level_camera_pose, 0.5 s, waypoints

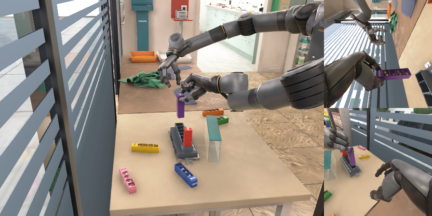R 52 400 1190, 28 88 -38, -80 -1 -60, 28, tips 17 16 123, 26 76 125, 6 44 75, -13 40 67. L 76 379 978, -84 54 -6, 29 35 -89, 8, tips 17 -28 123, 25 -60 125, 6 -45 63, -14 -43 56. Base. Camera 552, 0 40 92, 100 -1 0
R513600548528588462420499440028t500500500i500500500m500500500r500500500 L519595494416554494529535411008t500500500i500500500m500500500r500500500 B500500500

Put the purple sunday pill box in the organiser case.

L519601494413548495523531408000t503485496i499514495
